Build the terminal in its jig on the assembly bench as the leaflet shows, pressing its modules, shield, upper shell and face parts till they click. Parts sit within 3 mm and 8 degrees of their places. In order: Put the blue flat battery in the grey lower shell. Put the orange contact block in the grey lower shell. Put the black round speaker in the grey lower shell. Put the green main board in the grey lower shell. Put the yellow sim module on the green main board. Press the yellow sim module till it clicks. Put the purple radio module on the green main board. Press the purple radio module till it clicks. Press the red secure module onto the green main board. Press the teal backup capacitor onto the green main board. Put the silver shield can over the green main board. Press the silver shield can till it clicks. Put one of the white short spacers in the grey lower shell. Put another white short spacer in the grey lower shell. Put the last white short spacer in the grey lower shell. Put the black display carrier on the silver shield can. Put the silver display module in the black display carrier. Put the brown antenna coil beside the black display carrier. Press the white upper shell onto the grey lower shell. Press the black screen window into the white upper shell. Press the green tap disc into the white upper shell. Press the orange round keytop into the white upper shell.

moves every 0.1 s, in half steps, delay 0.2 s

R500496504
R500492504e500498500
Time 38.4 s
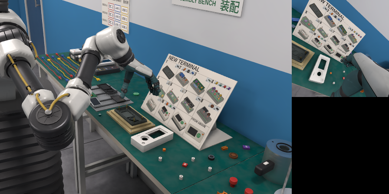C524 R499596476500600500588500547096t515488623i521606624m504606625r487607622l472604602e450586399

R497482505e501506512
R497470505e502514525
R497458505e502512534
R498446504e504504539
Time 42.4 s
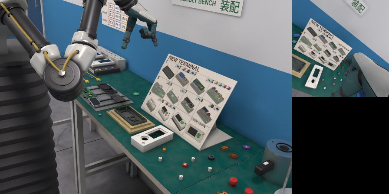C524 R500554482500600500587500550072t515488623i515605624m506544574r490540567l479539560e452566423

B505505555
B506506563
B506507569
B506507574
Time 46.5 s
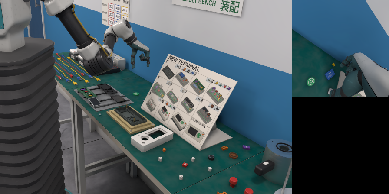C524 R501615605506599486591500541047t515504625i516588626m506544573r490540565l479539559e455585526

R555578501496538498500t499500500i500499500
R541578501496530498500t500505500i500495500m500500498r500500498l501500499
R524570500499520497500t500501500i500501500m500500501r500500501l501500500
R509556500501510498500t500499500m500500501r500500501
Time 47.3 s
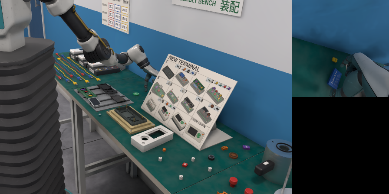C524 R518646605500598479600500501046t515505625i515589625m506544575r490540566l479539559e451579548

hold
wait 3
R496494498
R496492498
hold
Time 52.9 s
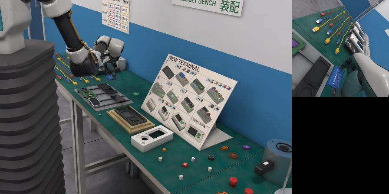C524 R458637625517598512443500582035t515510624i515576625m506545563r490543555l478542551e442589525

B455479501
B452478501
B451477501
B449476501
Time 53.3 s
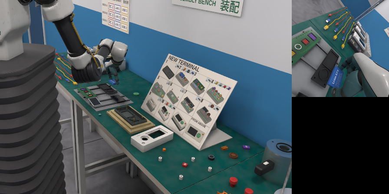C524 R464637608517598512443500582035t515510624i515576625m506545563r490543555l478542551e448589508

B449476501
B448476501
B448476501
B450477502
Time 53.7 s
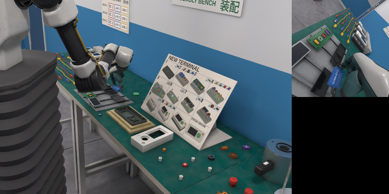C524 R472637585517598512443500582035t515510624i515576625m506545563r490543555l478542551e456589486

B453478502
B455479501
B458480500
B462482501
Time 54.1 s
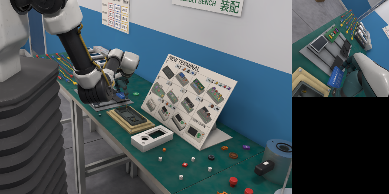C524 R479636563517598512442500582035t515510624i515576625m506545563r490543555l478542551e464589464

B467485501
Rt499516499 B471487501
B477489500
B482492500
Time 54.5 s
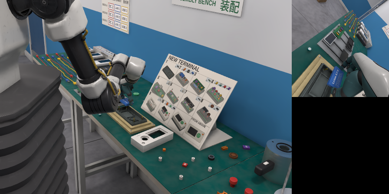C524 R485636546517598512442499582035t515510624i515576625m506545563r490543555l478542551e470589447

B489495500
B494497501
hold
hold
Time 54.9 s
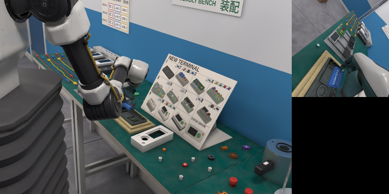C524 R488636538517598512442500582035t513510624i515576625m506545563r490543555l478542551e473589439

Rt502516498
hold
hold
R493502506500502500500
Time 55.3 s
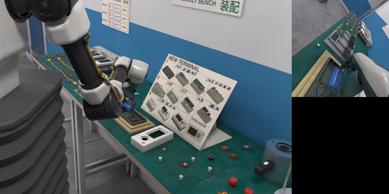C524 R488637539517598512442500581035t513510624i515576625m506545563r490543555l478542551e474589438

R488508512501504498500
R488506512
R494502504500502500500
hold
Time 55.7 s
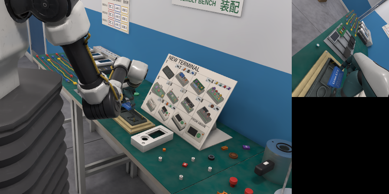C524 R487638540517598512443500582035t514510624i515576625m506545563r490543555l478542550e472589440

hold
hold
hold
R495502502
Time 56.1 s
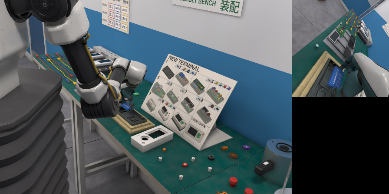C524 R487638540517598512444500583035t514510624i515576625m506545563r490543555l478542550e471589440

R494508504
R494518504
R497524501
R498528499
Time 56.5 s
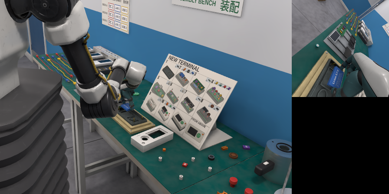C524 R486640541517598512444500583035t514510624i515576625m506545563r490543555l478542550e471589441

R498526499
R498516499
hold
hold
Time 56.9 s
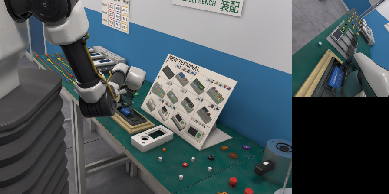C524 R486646541517598512444500583035t514510624i515576625m506545563r490543555l478542550e470589442

hold
R499498497499498497500t502515499
hold
R499498497
R498500499
